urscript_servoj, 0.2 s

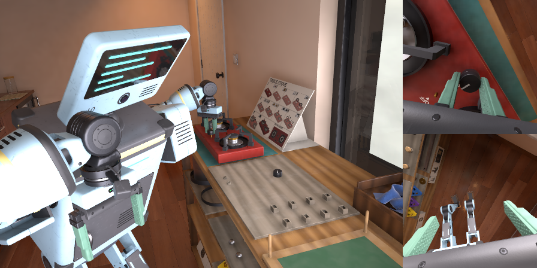R joints 139 45 -78 125 -61 103 -95, 352 -175 1110, 0 0 -100, 0 -100 0, 110. L joints -54 26 104 100 85 -109 -137, -75 682 984, 0 0 -100, -99 -13 0, 33. Torso joints 404. Base. Camera 818 -445 1479, -61 72 -33, 78 62 -8
servoj([2.4229, 0.7905, -1.3620, 2.1824, -1.0637, 1.7916, -1.6635]) # right
rq_move(0) # right
servoj([-0.9361, 0.4625, 1.8070, 1.7539, 1.4762, -1.9052, -2.3987]) # left
rq_move(179) # left
set_torso([0.404])
set_base([0.000, 0.000, 0.0000])

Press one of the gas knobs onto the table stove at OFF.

servoj([-0.9325, 0.4629, 1.7994, 1.7510, 1.4708, -1.8995, -2.4017]) # left
rq_move(202) # left
